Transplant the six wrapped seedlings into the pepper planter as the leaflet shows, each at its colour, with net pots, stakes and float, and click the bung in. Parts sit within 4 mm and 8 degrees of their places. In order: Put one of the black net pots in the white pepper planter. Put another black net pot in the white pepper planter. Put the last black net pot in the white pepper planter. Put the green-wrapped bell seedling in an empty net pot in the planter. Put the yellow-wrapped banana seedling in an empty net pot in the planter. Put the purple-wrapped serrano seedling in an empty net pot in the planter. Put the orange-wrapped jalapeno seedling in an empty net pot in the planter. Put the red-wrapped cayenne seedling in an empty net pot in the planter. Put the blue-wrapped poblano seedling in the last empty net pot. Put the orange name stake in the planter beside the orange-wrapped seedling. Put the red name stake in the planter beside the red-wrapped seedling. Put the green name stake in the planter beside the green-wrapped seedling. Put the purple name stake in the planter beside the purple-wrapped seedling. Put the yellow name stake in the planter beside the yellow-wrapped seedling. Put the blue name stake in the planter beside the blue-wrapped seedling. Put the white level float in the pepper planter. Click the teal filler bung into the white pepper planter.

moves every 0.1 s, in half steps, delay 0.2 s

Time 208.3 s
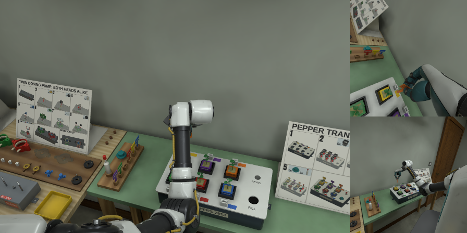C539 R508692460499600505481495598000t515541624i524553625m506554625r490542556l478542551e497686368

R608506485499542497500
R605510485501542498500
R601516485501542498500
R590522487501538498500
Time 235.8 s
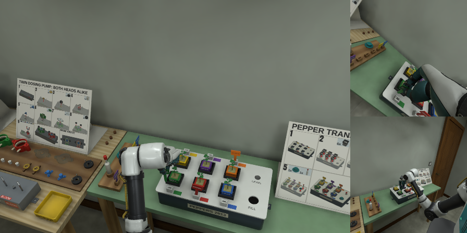C539 R482702427501600505526495596000t515538624i524550626m506552625r490542556l478542551e464707343

R503504495498504499500
Rt503515494i498493497r500501500
hold
hold
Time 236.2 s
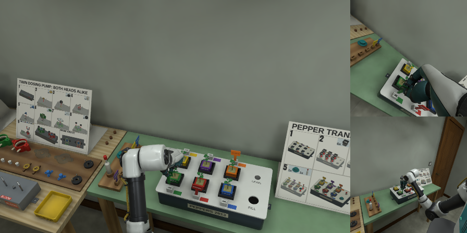C539 R484703425501600504532496595000t515538624i524550626m506552625r490542556l478542551e465708341

hold
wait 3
R497498498503502499500
R499502494504508498500
R500506493504514498500
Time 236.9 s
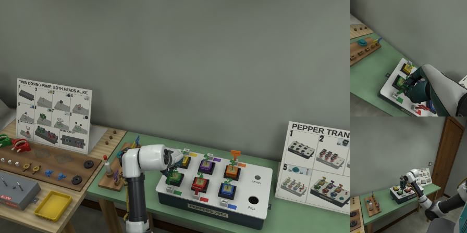C539 R484703425502600504532496595000t515539624i524551626m506552625r490543556l478542551e464708341

R501508491504516498500
R500508493504512498500
R498510496
R498510499
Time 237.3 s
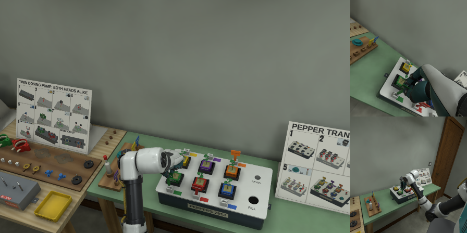C539 R484704425503600506539493592000t515539624i524551626m506552625r490543556l478542551e462709340

R498510499
R498510499
R497510498
R497510498
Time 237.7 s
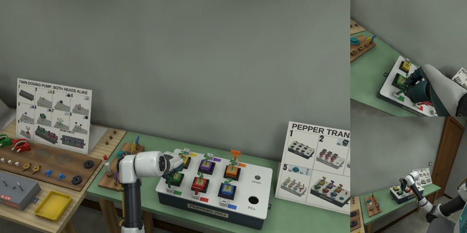C539 R484707424504600507541492591000t515539624i524551626m506552625r490543556l478542551e461710338

R498508499
R498508499
R498508499t501508498i499495499m500496498
R497506498t500501500i500499500m500499500
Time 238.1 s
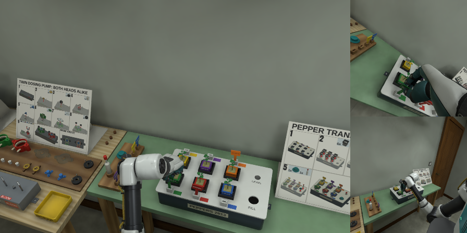C539 R484709424504600507541492591000t515539624i524551626m506552625r490543556l478542551e460711336

R498502499t500498500i500502500m500502500
Rt500497500i500505500m500504500
R498498499t500493500i500510500m500510500r500499501l500499501
Rt500491500i500514499m500509500r500500503l500500503
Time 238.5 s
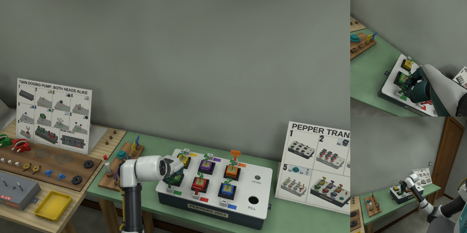C539 R484711424504600507541492591001t515537624i524552626m506554626r490543556l478542551e461711335

Rt500495500i500506498m500506500r500499504l500499504
Rt500499500i500504499r500497504l501497504
R497494498t500502500r500497504l501498505
R497478498i500501500r500498504
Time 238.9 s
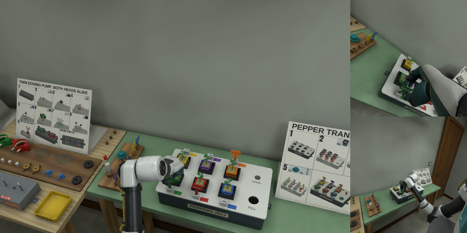C539 R484711424504600507541492591018t515529624i523562625m506563626r490542560l478541554e460711335

R496456499r500500502
R488448504500488500500i500499500r500500502l500500502
R475452510500476500500t500498500i500501500m500502499
R462466514498466499500r500500502
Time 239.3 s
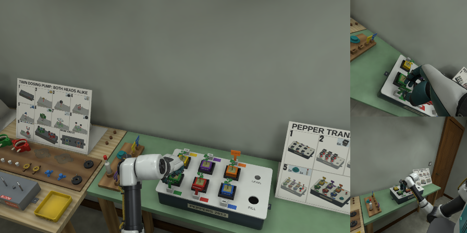C539 R484707424504600507541492591017t515531624i523563625m506563626r490539564l479539558e461710339

R455474518500462500500m500501500r500501501
R452484519500458500500r500501501
R449488519500458500500
R450492518498458499500
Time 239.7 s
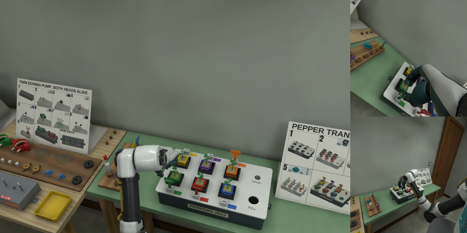C539 R477701427502600507519492598020t515529624i523564625m506564625r490540566l478539560e460707344

R449492519500458500500
R449494519500458500500
R449494519499460502500
R452494519499460502500
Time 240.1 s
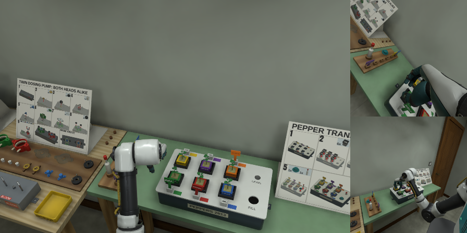C539 R468700431501600507491493599020t515529624i523564625m506564625r490540566l478539560e457705348

R452496519500460500500
R450496518500458500500
R449498519500458500500
R449498519500460500500
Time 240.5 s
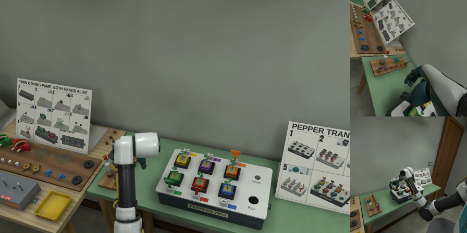C539 R459700435499600506465494593020t515529624i523564625m506564625r490540566l478539560e455702352

R449502519500460500500
R450504518500458500500
R452506519500460500500
R452510519500460500500
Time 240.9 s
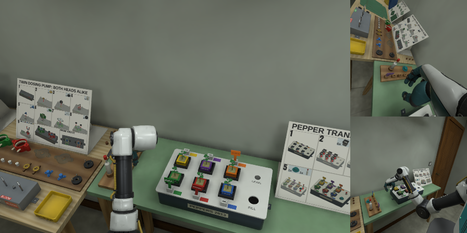C539 R449700439498600505440494580020t515529624i523564625m506564625r490540566l478539560e452698357

R452514519500460500500
R453522517500458500500
R454530515499458502500
R462536514500462500500
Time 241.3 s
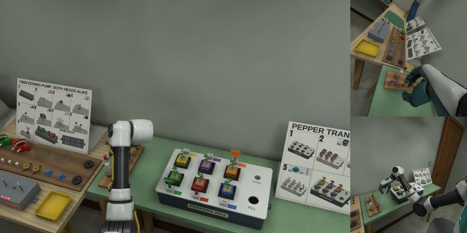C539 R441703443496600504421495561020t515529624i523564625m506564625r490540566l478539560e449694362

R472542510500468500500
R480540506500474500500
R486536503500480500500
R493524500500488500500
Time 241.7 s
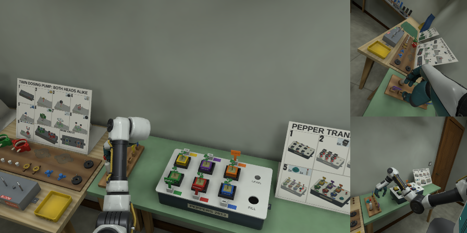C539 R434711446495600502409495540020t515529624i523564625m506564625r490540566l478539560e448691365

R497516498500494500500
hold
hold
R498498499
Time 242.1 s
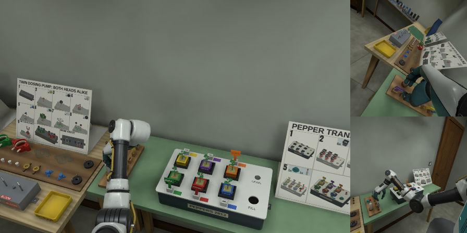C539 R433716446495600501406495533020t515529624i523564625m506564625r490540566l478539560e448690366

hold
hold
hold
R492512502501498498500
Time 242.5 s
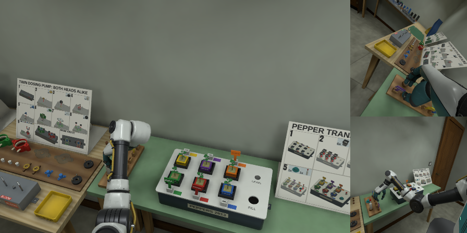C539 R433716446495600501406495533020t515529624i523564625m506564625r490540566l478539560e448690366

R486528503501496498500
R483540503
R486540503500498500500
R492536502500498500500
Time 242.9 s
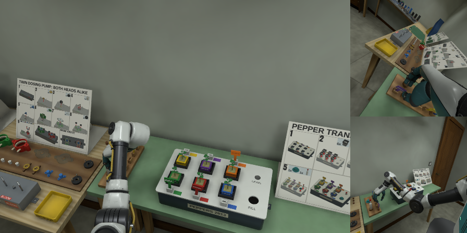C539 R431721447496600502405495531020t515529624i523564625m506564625r490540566l478539560e447690366

R496528499
R498516499
R498508499
hold
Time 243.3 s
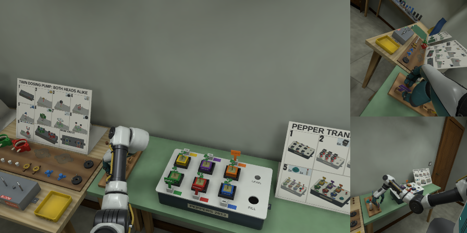C539 R430728448495600501405495530020t515529624i523564625m506564625r490540566l478539560e446691365

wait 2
R498498496t500505500i500496500m500495500
hold
Ri500496500m500495500
R498496499t500504500i500496500m500495500
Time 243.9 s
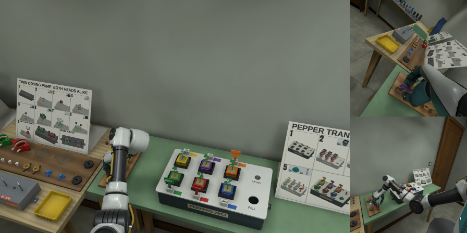C539 R430728448496600502405495530015t515532624i523562625m506562626r490540566l478539560e446691365

Rt500504500i500496500m500495500
Rt500504500i500495500m500495500
Rt500504500i500495500m500494500
Rt500504500i500495500
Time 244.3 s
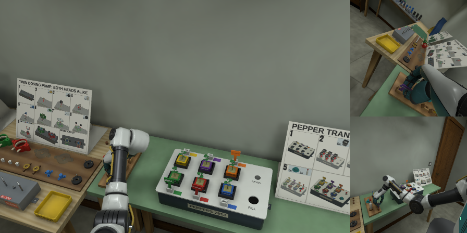C539 R430728448496600502405495530005t515537624i524557625m506555626r490540566l478539560e446691365

Rt500504500i500496500m500500499
Rt501505498i499498499m500497498l501500499
Rt501510496i499496498m500494497r500500497l501500497
Rt502514494i498494497m499491496
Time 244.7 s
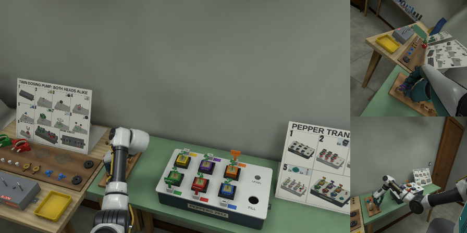C539 R430728448495600502405495530000t515539625i524553626m506554626r490540566l478539560e446691365

Rt501513495r500500497
Rt501513495i498493497r500500497l501500498
Rl501500498
R499496497r500500497l500500498
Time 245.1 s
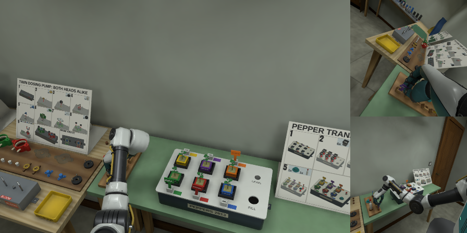C539 R430728448495600502405495530000t515540624i523553625m506553626r490540562l479539557e446691365

Rr500500497l500500498
hold
R498496496r500501497l500501498
hold
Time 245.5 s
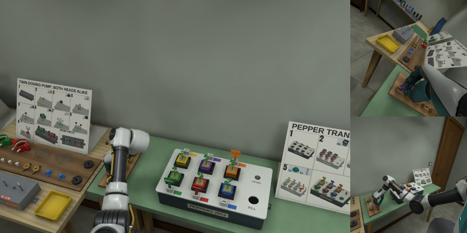C539 R430728448495600502405495530000t515540624i523553625m506553626r490540559l479539554e446691365

hold
R499484497r500501499l500501499
R498470499
R498456499
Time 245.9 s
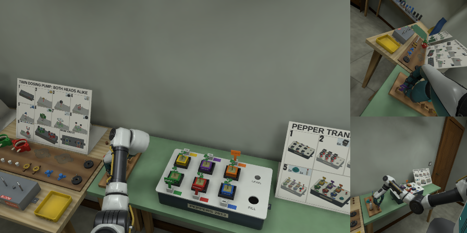C539 R430728447495600501405495530000t515540624i523553625m506552626r490541557l478541552e446691365

R498450499r499501499l500501499
R499436497500506500500
R506418499500514500500
R519404500500524500500
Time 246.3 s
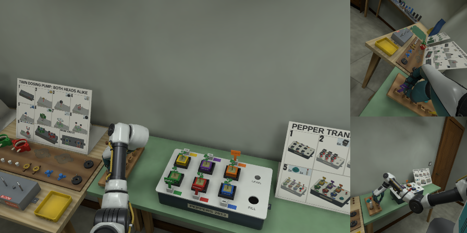C539 R431721448495600502405495531000t515540624i523553625m506552625r490542556l478542551e446690366

R537396505498530499500
R558400510498536499500
R572414511500538500500
R585432513500540500500
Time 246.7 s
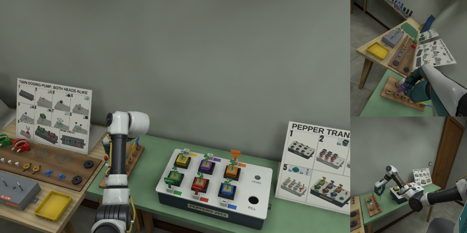C539 R436703448496600502411495545000t515540624i523553625m506552625r490542556l478542551e448688368

R588446512500542500500
R590460512500542500500
R590470512500540500500
R594478514501542498500
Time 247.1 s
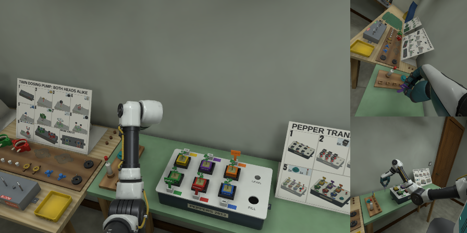C539 R454690451496600503429495570000t515540624i523553625m506552625r490542556l478542551e460684370

R593484515501542498500
R594492514500542500500
R594494514500540500500
R597498513501540498500
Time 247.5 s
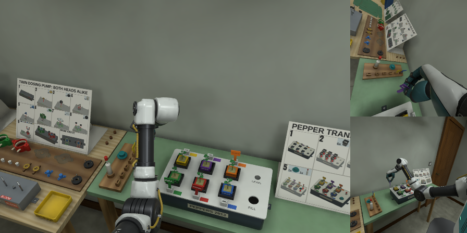C539 R470687454497600504448495585000t515540624i523553625m506552625r490542556l478542551e468683369

R594498514501542498500
R592500513501542498500
R594502514500542500500
R594506514501542498500
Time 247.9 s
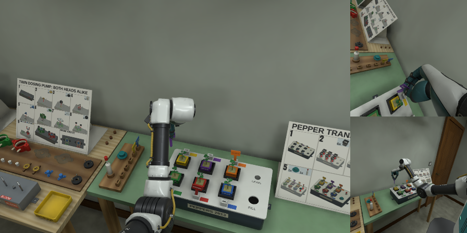C539 R489688457498600504473495596000t515540624i523553625m506552625r490542556l478542551e476681368

R594512514501542498500
R591518514501540498500
R589524513501540498500
R579536511499538497500
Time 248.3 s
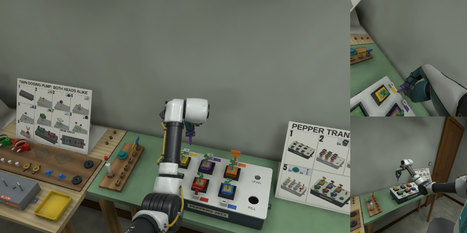C539 R508690461500600504501496600000t515540624i523553625m506552625r490542556l478542551e482678368

R564544508499532497500
R540544505501524498500
R521538502501516498500
R506530499
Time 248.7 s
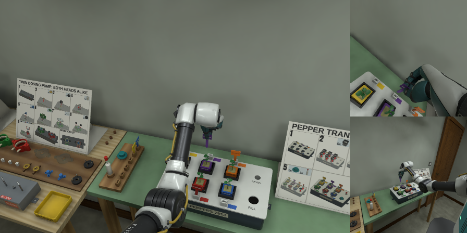C539 R524698463501600504525496597000t515540624i523553625m506552625r490542556l478542551e485674369

R498516499
hold
hold
hold
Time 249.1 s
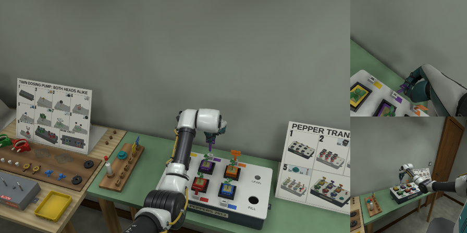C539 R525703464501600504529496596000t515540624i523553625m506552625r490542556l478542551e484675368

hold
hold
hold
Rt500513496m500493497r500501500
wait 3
R498496496
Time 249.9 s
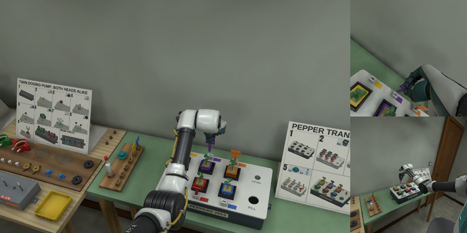C539 R525703464502600504528496596000t514540624i523553625m506552626r490543556l478542551e484675368

R499500494500502500500
R500504493500504500500
R501508491500504500500
R500508493500504500500
R499508494
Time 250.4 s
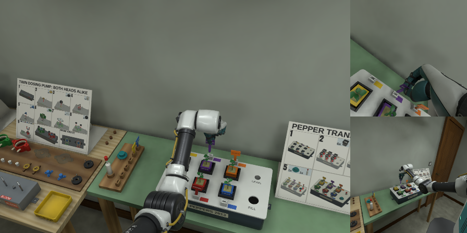C539 R525704463502600504530496595000t514540624i523553625m506552626r490543556l478542551e484676368

R498506496
R498508496
R498508499
R498510499
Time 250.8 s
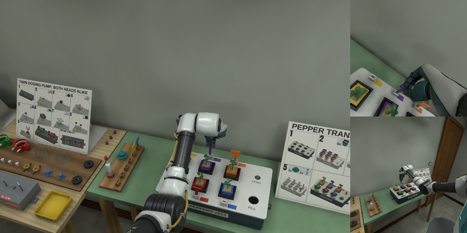C539 R525706462501600504531496595000t514540624i523553625m506552626r490543556l478542551e484678367

R497510498
R498510496
R498508496
R498508496t501510496i500496498m499494497
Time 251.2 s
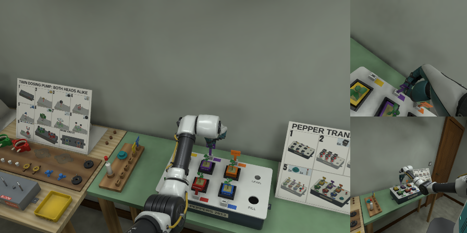C539 R525709462501600504531496595000t514540624i523553625m506552626r490543556l478542551e484678367

R497504498t500503499i500499500m500498499
R497502498t500499500i500501500m500501500
Rt500497500i500503500m500503500
Rt500495500i500505500m500505500
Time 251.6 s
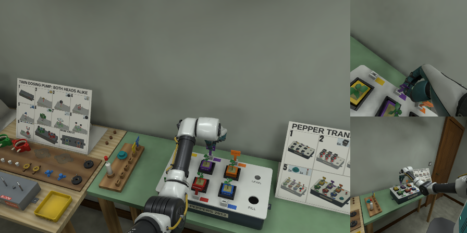C539 R525711462501600504531496595000t515539624i524554625m506553626r490543556l478542551e484679366

Rt500491500i500509500m500510499r500500503l501498502
Rt500494500i500506500m500508499r500499504l500499503
Rm500504500r500498507l500499504
Rl500499503
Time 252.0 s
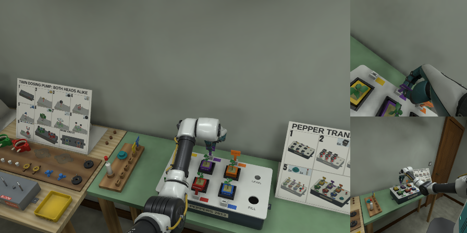C539 R525711462501600504531496595013t515532624i523561625m506561625r490543558l478541552e484679366

Rr500500503l501498504
R497484498r500500502
R497464498r500500502l501499503
R481452497502492501500
